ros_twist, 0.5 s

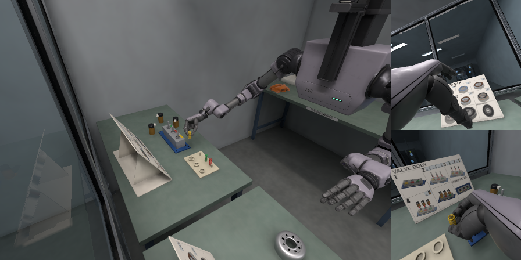R 486 -461 135, 51 50 -70, 72 -70 2, 9, tips 15 32 125, 21 56 126, 5 55 125, -12 43 56, -28 40 51. L 411 263 280, 78 -24 -58, -62 -22 -75, 96, tips 15 12 123, 26 -105 124, 5 -106 125, -16 -106 122, -40 -102 103. Base. Camera 960 384 786, -44 -72 -54, -85 52 0

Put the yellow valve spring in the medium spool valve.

right_twist: {linear: {x: 0.045, y: -0.140, z: 0.049}, angular: {x: -0.04, y: 0.06, z: -0.64}}
right_gripper: {position: 0.000}
right_thumb: {thumb_x: 0.000, thumb_y: 0.000, thumb_z: 0.000}
right_index: {index_x: 0.000, index_y: 0.000, index_z: 0.000}
right_middle: {middle_x: 0.000, middle_y: 0.000, middle_z: 0.000}
right_ring: {ring_x: 0.000, ring_y: 0.000, ring_z: 0.000}
right_little: {little_x: 0.000, little_y: 0.000, little_z: 0.000}
left_twist: {linear: {x: 0.000, y: 0.000, z: 0.000}, angular: {x: 0.00, y: 0.00, z: 0.00}}
left_gripper: {position: 0.096}
left_thumb: {thumb_x: 0.000, thumb_y: 0.000, thumb_z: 0.000}
left_index: {index_x: 0.000, index_y: 0.000, index_z: 0.000}
left_middle: {middle_x: 0.000, middle_y: 0.000, middle_z: 0.000}
left_ring: {ring_x: 0.000, ring_y: 0.000, ring_z: 0.000}
left_little: {little_x: 0.000, little_y: 0.000, little_z: 0.000}
cmd_vel: {linear: {x: 0.000, y: 0.000}, angular: {z: 0.000}}
